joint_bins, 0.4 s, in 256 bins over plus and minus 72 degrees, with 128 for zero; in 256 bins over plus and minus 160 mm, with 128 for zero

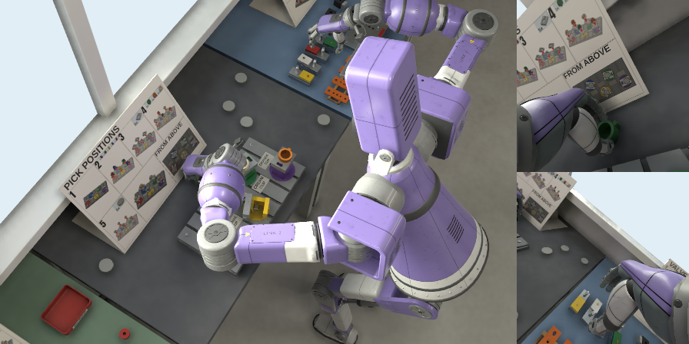R joints 109 97 -78 119 83 -54 15, 440 -391 183, 0 0 -100, 98 18 0, 63, tips 15 8 125, 23 86 125, 6 86 126, -10 40 66. L joints 109 37 -103 102 39 -70 92, 569 122 29, 0 0 -100, -98 -20 0, 32, tips 15 -21 124, 24 -68 125, 6 -69 125, -10 -41 65. Torso joints 394. Base. Camera 32 742 1623, 22 -40 -89, -85 -52 2

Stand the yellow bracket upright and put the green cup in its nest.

128 128 128 128 128 128 128 167 128 128 128 128 128 128 128 128 128 128 128 128 129 128 129 129 130 126 127 42 129 120 124 128 133 127 128 133 126 128 128 126 128 128 128 128
